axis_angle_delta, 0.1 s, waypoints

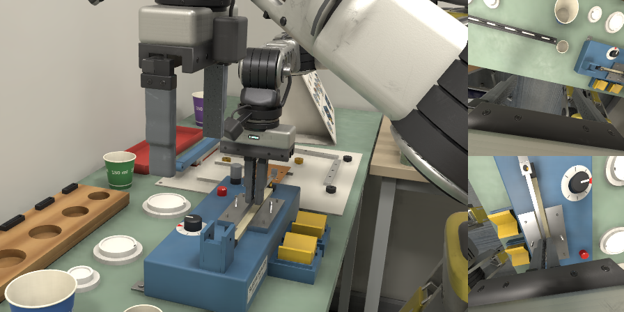R 334 35 914, 0 0 -100, 100 0 0, 5. L 302 394 1112, 0 0 -100, 0 -100 0, 110. Base. Camera 122 837 1261, 28 -90 -32, -95 -31 4

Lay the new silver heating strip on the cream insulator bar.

right position: 0.1 0.3 -0.2; rotation: -0.78 0.61 0.16 0.6; gripper: 0.0
left position: 0.0 0.0 0.0
base: -0.1 0.0 0.0
